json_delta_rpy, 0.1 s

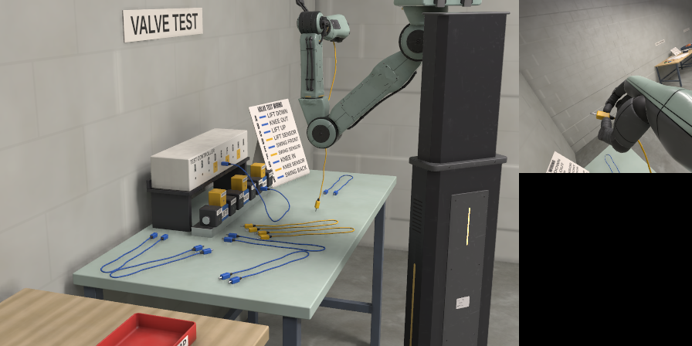R 509 83 628, 88 -22 -42, -12 -96 25, 0, tips 20 42 128, 26 69 132, 8 54 75, -13 52 67. Base. Camera -1644 1250 748, 89 -38 -24, -39 -92 -1

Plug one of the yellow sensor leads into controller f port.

{"arm": {"position": {"x": 1.5, "y": -17.6, "z": -20.4}, "rotation": {"roll": -1.4, "pitch": 0.7, "yaw": -1.7}, "thumb": {"thumb_x": 0.0, "thumb_y": -2.0, "thumb_z": 1.5}, "index": {"index_x": 0.0, "index_y": 2.0, "index_z": 1.5}}}
